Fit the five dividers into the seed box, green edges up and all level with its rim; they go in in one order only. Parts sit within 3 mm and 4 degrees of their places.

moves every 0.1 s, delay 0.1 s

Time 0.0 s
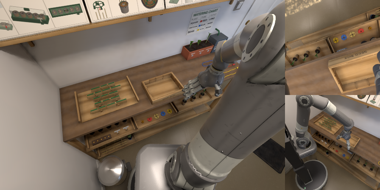C555 R580653358499600501400499502152t500408676i530590678m500590678r470590678e545528283 E501555

hold
B500500494
B500500482
B500500471
B500500471
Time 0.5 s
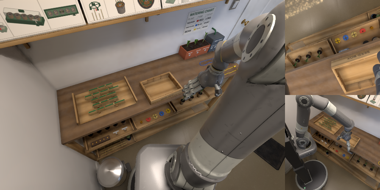C555 R580653358499600501400499502152t500408676i530590678m500590678r470590678e545528283 E501555

R501500500 B500500482
R499500500
B500500499
B500500497
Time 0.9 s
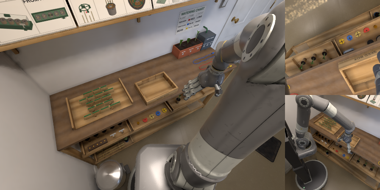C555 R580653358499600501400499502152t500408676i530590678m500590678r470590678e545528283 E501555

B500500495
B500500493
B500500491
B500500490
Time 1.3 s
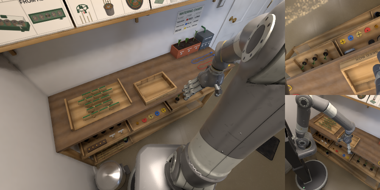C555 R580653358499600501400499502152t500408676i530590678m500590678r470590678e545528283 E501555

B500500489
B500500488
B500500486
B500500485
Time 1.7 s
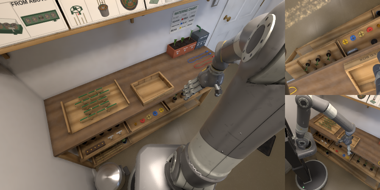C555 R580653358499600501400499502152t500408676i530590678m500590678r470590678e545528283 E501555

B500500485
B500500484
B500500483
B500500483
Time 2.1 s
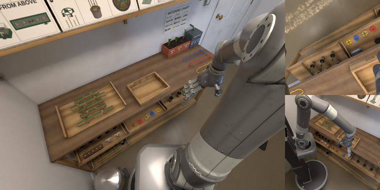C555 R580653358499600501400499502152t500408676i530590678m500590678r470590678e545528283 E501555

B500500483
B500500483
B500500483
B500500483
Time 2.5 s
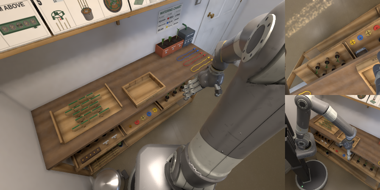C555 R580653358499600501400499502152t500408676i530590678m500590678r470590678e545528283 E501555

B500500484
B500500485
B500500485
B500500486
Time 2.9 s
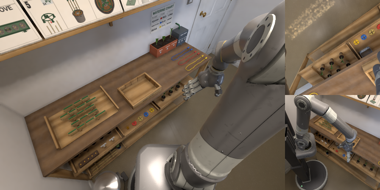C555 R580653358499600501400499502152t500408676i530590678m500590678r470590678e545528283 E501555

B500500487
B500500488
B500500490
B500500491
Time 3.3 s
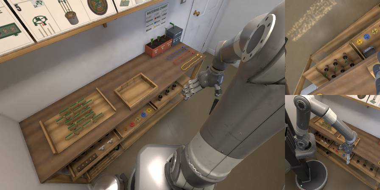C555 R580653358499600501400499502152t500408676i530590678m500590678r470590678e545528283 E501555

B500500493
B500500494
B500500496
B500500497
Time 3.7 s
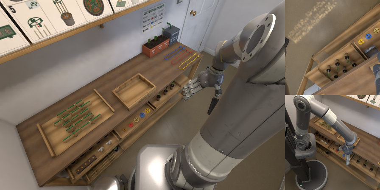C555 R580653358499600501400499502152t500408676i530590678m500590678r470590678e545528283 E501555

hold
hold
B500500499
B500500497
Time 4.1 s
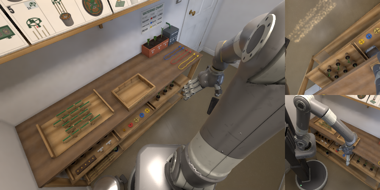C555 R580653358499600501400499502152t500408676i530590678m500590678r470590678e545528283 E501555

B500500496
B500500495
B500500494
B500500493
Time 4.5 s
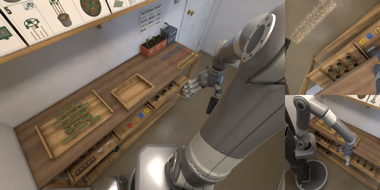C555 R580653358499600501400499502152t500408676i530590678m500590678r470590678e545528283 E501555

B500500492
B500500492
B500500492
B500500492
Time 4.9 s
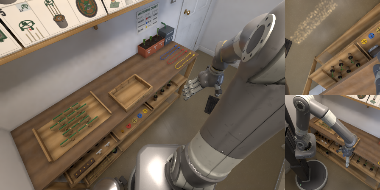C555 R580653358499600501400499502152t500408676i530590678m500590678r470590678e545528283 E501555

B500500491
B500500492
B500500493
B500500502
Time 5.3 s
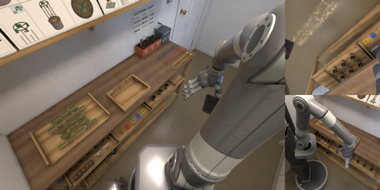C555 R580653358499600501400499502152t500408676i530590678m500590678r470590678e545528283 E501555

hold
hold
hold
hold
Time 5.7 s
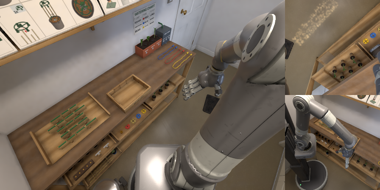C555 R580653358499600501400499502152t500408676i530590678m500590678r470590678e545528283 E501555

hold
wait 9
B500500501
B500500504
B500500508
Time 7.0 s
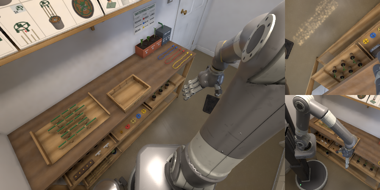C555 R580653358499600501400499502152t500408676i530590678m500590678r470590678e545528283 E501555

B500500509
B500500506
B500500497 E504500
R501500500 E516501
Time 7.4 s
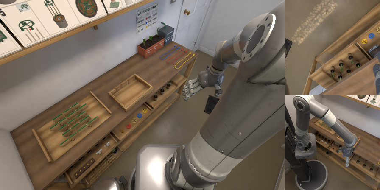C555 R580653358499600501400499502152t500408676i530590678m500590678r470590678e545528283 E501555

R502500499 E536503
E560506
R499500500 E584508
R498500501 E607510
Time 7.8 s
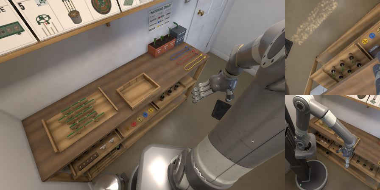C556 R601653341499600501402499519152t500408676i530590678m500590678r470590678e553528274 E511556

R499500501 E628512
E645514
E659515
E669516
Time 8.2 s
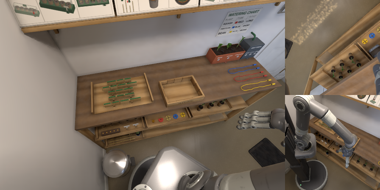C559 R643652268500600501428499569152t500408676i530590678m500590678r470590678e567527238 E544559

E675516
E677517
E675516
E669516
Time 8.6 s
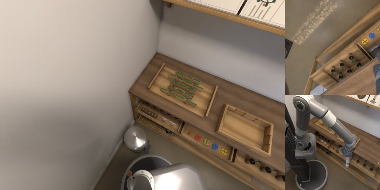C563 R627651156501600501497499600152t500408676i530590678m500590678r470590678e551526187 E588563

E658515
E644514
E626512
E605510
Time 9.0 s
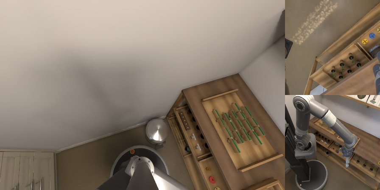C567 R548649092501600500561499579152t500408676i530590678m500590678r470590678e509524164 E628567

E582507
E557505
hold
hold
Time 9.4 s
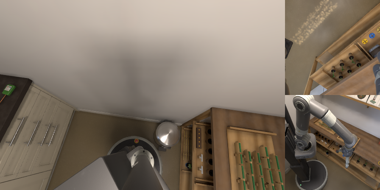C569 R495649083501600500585499553152t500408676i530590678m500590678r470590678e484524165 E648569

hold
hold
hold
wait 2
B499500502
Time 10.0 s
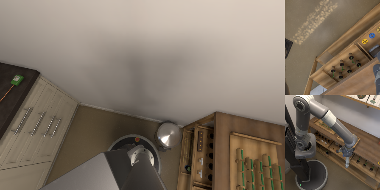C569 R491649083501600500586499550152t500408676i530590678m500590678r470590678e482524165 E650569

B494500511
B485500527
R500499502 B475499543
B468498555
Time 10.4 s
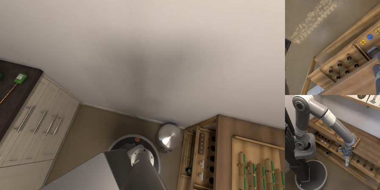C569 R491649084501600500586499550152t500408676i530590678m500590678r470590678e482524166 E650569

R501499502 B464498562
B464498563
B466498560
B471499550
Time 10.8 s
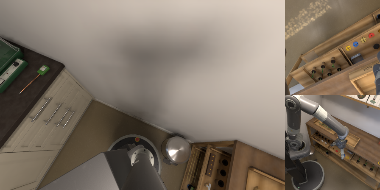C569 R491649083501600500586499550152t500408676i530590678m500590678r470590678e482524167 E650569

R499500499 B478499536
B488500521
B497500503
R500501498 B501500489
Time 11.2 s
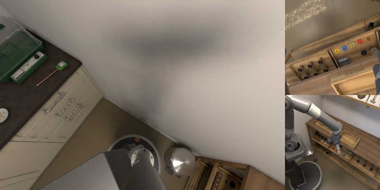C569 R491649083501600499586500550152t500408676i530590678m500590678r470590678e482524165 E650569

B501500477
R498500500 B500500466
B500500456
R499500500 B500500447
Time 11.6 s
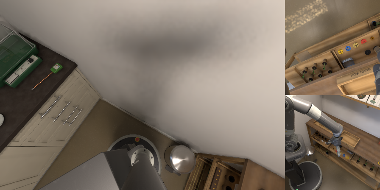C569 R491649083501600500586499550152t500408676i530590678m500590678r470590678e481524165 E650569

B500500439
R499500500 B500500433
B500500428
B500500425
